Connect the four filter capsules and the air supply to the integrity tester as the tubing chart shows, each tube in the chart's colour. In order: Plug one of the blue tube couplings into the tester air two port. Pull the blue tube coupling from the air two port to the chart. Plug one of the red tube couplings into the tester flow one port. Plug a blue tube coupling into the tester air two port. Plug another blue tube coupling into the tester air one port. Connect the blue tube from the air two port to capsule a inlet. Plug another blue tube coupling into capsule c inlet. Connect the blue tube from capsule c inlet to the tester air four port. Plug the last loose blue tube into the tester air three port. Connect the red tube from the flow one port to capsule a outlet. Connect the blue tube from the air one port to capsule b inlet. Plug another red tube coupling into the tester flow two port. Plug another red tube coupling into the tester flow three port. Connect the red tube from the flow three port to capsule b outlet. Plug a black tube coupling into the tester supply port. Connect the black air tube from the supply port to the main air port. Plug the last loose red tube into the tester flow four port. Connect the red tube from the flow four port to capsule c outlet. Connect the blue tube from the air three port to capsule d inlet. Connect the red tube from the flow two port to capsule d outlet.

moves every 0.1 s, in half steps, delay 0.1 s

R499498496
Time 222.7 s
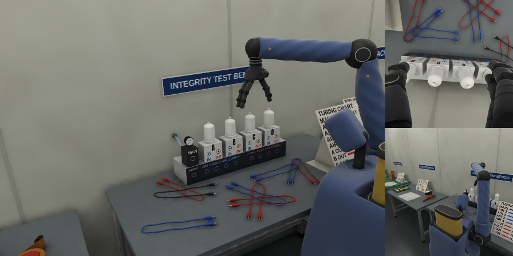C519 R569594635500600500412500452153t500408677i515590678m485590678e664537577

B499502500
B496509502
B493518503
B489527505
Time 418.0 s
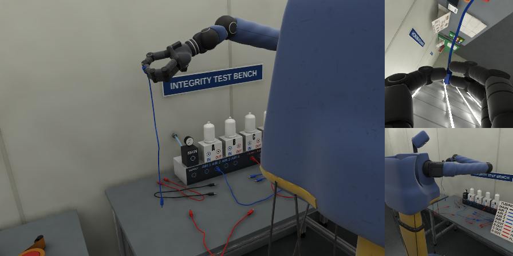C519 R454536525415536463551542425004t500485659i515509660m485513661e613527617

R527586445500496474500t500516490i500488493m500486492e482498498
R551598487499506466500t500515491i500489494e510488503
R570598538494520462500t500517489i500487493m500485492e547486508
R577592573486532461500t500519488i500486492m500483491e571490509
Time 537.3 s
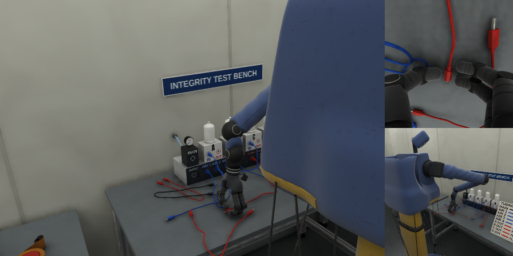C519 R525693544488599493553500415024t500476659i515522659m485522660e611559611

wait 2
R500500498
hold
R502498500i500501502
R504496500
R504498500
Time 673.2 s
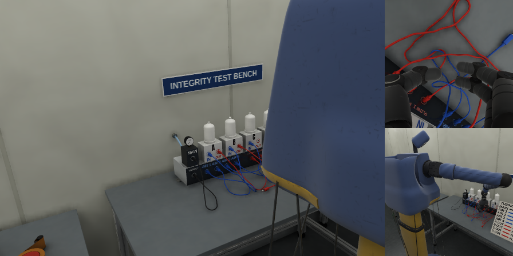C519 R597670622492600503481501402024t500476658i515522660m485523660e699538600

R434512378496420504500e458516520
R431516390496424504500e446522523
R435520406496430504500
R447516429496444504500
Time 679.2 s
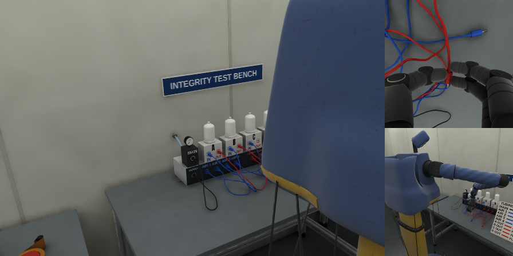C519 R581668594488599495538500407005t500485657i515511659m485514659e688542604

R519418573500584496500
R516436581500586496500
R514454585500584496500e502476502
R513472591500584496500
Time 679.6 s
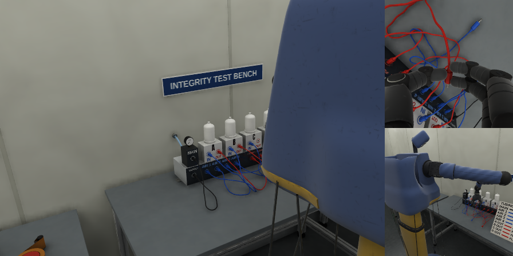C519 R585653610489599502478500403005t500485657i515511659m485514659e695535602

R511486595498582496500
R509498596498576496500
R505504590500568496500
R493512577502548498500
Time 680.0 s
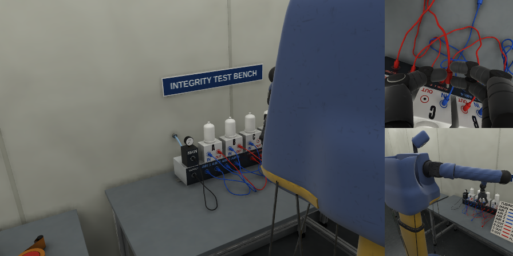C519 R587652630493600505428499430005t500485657i515511659m485514659e693533604

R484518564502530498500
R481520550e461510516
R481518536502504500500
R490510519
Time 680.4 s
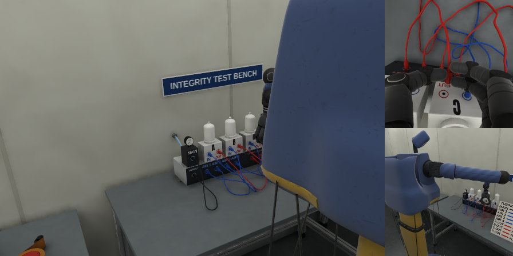C519 R585656644496600506416500445005t500485657i515511659m485514659e685535607

hold
R500496496t500515491i500487494m500487493
Rt500512493i500489495m500489494
Rm500489495
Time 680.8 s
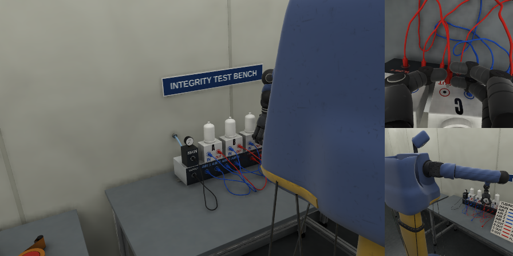C519 R584657645495600507416500446005t500485657i515511659m485514659e684536607

hold
hold
R496498504500504500500
R493498513500508498500
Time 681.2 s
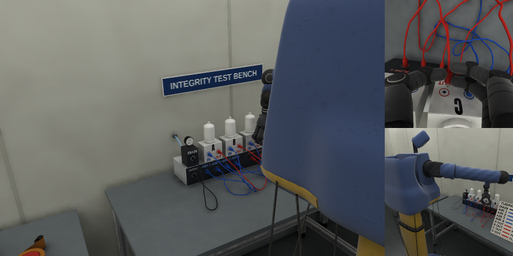C519 R583657646495600507416500446005t500485658i515511659m485514660e683536607

R491498515498510498500
R491500515500510500500
R493500511500506500500
R495502507
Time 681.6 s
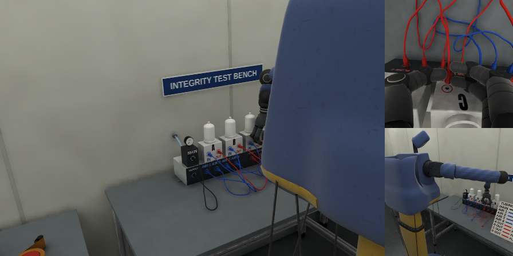C519 R582658649496600506412500452005t500485658i515511659m485514660e681537608

R494502505
R496502504
R496500502
R498500500
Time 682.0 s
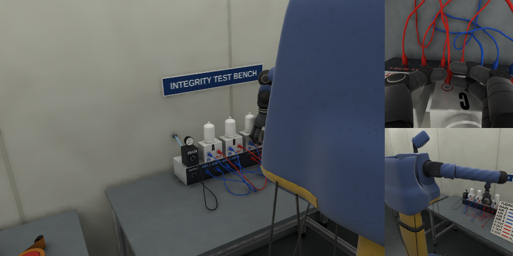C519 R581659651497600506412500452005t500485658i515511659m485514660e679537609

R498498500
R496496502t500514492i500488494m500488494
R496496504
R496496504
